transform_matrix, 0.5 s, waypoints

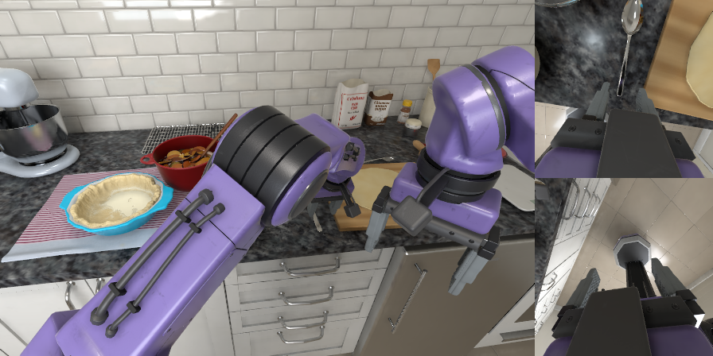R 421 49 258, 0 0 -100, 0 -100 0, 94. L 640 278 62, 20 21 -96, 73 -69 0, 49. Camera 119 54 558, 64 50 -58, 61 -79 0
right matrix: 1.000 0.000 0.001 0.421 0.000 -1.000 0.001 0.049 0.001 -0.001 -1.000 0.258; gripper: 0.094
left matrix: 0.658 0.725 0.202 0.640 0.695 -0.688 0.207 0.278 0.289 0.004 -0.957 0.062; gripper: 0.049

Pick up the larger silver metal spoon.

left matrix: 0.659 0.732 0.175 0.644 0.706 -0.682 0.191 0.284 0.259 -0.003 -0.966 0.048; gripper: 0.040
